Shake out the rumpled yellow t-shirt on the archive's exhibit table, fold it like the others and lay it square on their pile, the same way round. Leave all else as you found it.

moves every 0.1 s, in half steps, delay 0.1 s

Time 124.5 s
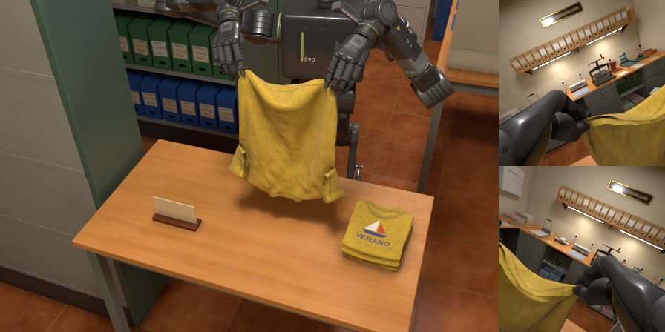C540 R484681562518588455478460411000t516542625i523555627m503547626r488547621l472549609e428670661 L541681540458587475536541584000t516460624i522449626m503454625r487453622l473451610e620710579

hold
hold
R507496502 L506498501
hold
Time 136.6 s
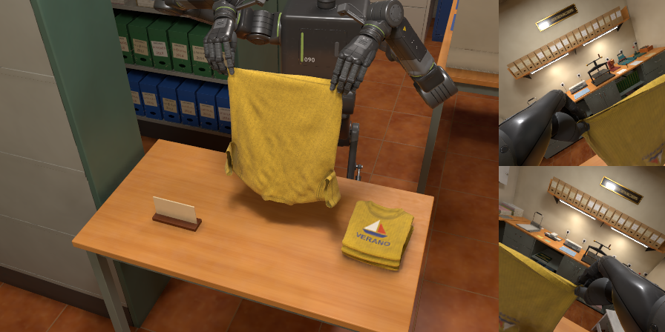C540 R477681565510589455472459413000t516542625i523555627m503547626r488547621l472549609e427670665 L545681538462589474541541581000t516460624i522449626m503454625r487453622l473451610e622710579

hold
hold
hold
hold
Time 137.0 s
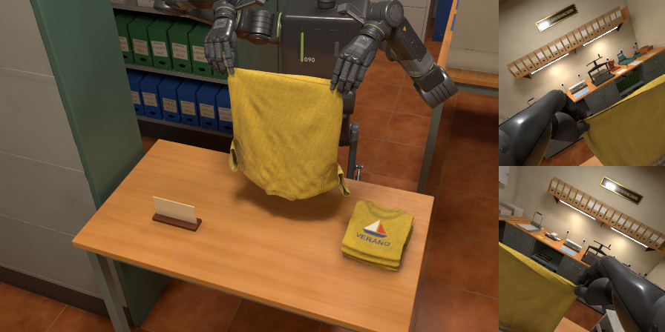C540 R477681565510589455472459413000t516542625i523555627m503547626r488547621l472549609e427670665 L545681538462589474541541581000t516460624i522449626m503454625r487453622l473451610e622710579

hold
hold
hold
hold
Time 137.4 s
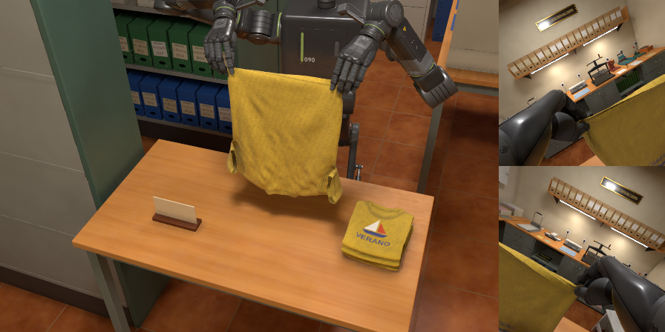C540 R477681565510589455472459413000t516542625i523555627m503547626r488547621l472549609e427670665 L545681538462589474541541581000t516460624i522449626m503454625r487453622l473451610e622710579

hold
hold
hold
hold
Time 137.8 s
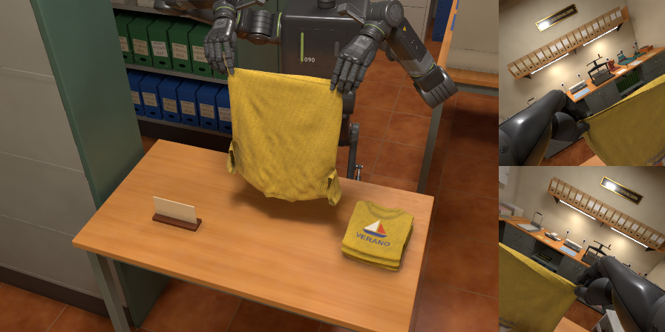C540 R477681565510589455472459413000t516542625i523555627m503547626r488547621l472549609e427670665 L545681538462589474541541581000t516460624i522449626m503454625r487453622l473451610e622710579

hold
hold
hold
hold
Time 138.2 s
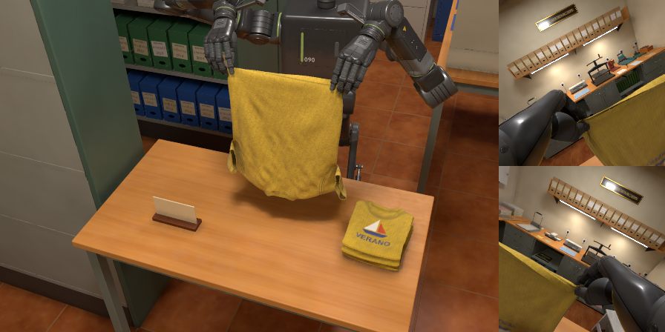C540 R477681565510589455472459413000t516542625i523555627m503547626r488547621l472549609e427670665 L545681538462589474541541581000t516460624i522449626m503454625r487453622l473451610e622710579

hold
hold
hold
hold
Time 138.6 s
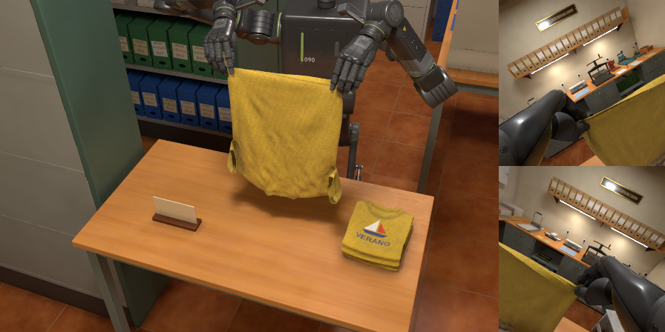C540 R477681565510589455472459413000t516542625i523555627m503547626r488547621l472549609e427670665 L545681538462589474541541581000t516460624i522449626m503454625r487453622l473451610e622710579

hold
hold
hold
hold
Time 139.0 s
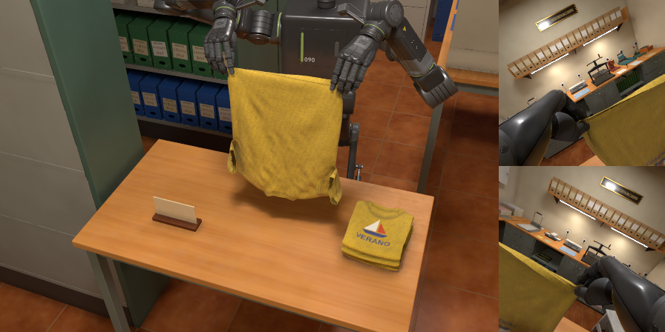C540 R477681565510589455472459413000t516542625i523555627m503547626r488547621l472549609e427670665 L545681538462589474541541581000t516460624i522449626m503454625r487453622l473451610e622710579

hold
hold
hold
hold
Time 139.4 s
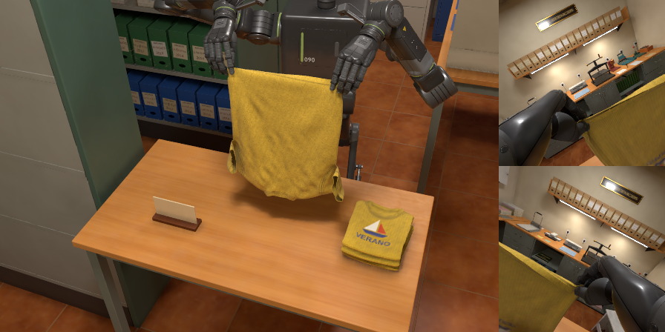C540 R477681565510589455472459413000t516542625i523555627m503547626r488547621l472549609e427670665 L545681538462589474541541581000t516460624i522449626m503454625r487453622l473451610e622710579

hold
hold
hold
hold
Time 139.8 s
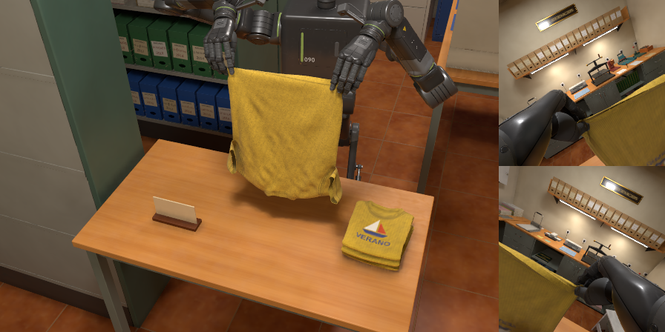C540 R477681565510589455472459413000t516542625i523555627m503547626r488547621l472549609e427670665 L545681538462589474541541581000t516460624i522449626m503454625r487453622l473451610e622710579

hold
hold
hold
hold
hold
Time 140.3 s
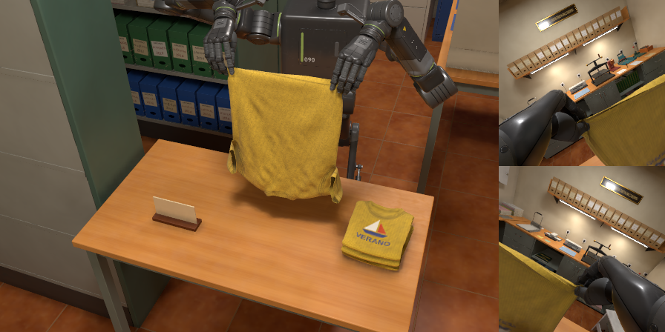C540 R477681565510589455472459413000t516542625i523555627m503547626r488547621l472549609e427670665 L545681538462589474541541581000t516460624i522449626m503454625r487453622l473451610e622710579

hold
R499496494499500502500 L499498494499500502500
R494496483497500503500 L496498483
R488498468494500501500 L488500468495498503500
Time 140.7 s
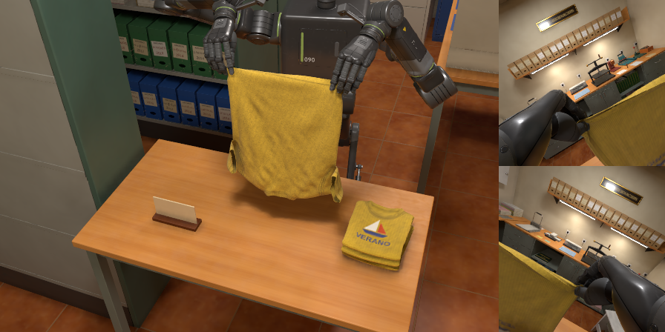C540 R477681564509588454472458414000t516542625i523555627m503547626r488547621l472549609e428670664 L544681536461588474541542581000t516460624i522449626m503454625r487453622l473451610e622710579

R483500457492502502500 L483500457493498504500
R478502452490502502500 L479500449491498506500
R478500450488502503500e505502480 L479498447489498507500
R477500448486502503500 L479500447489498507500
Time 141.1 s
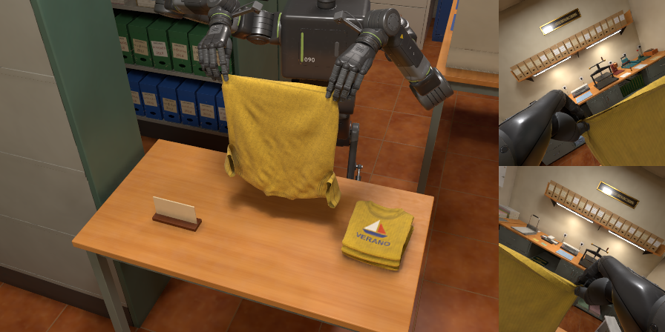C540 R472682554507586449472453416000t516542625i523555627m503547626r488547621l472549609e428672660 L540681526459585469538547579000t516460624i522449626m503454625r487453622l473451610e618711579

R479498447486502503500 L479500449489498507500
R479500447488502503500 L479500449489496507500e483500498
R479500447488502501500 L479500447489496507500
R480500449488504503500 L479500447489498507500
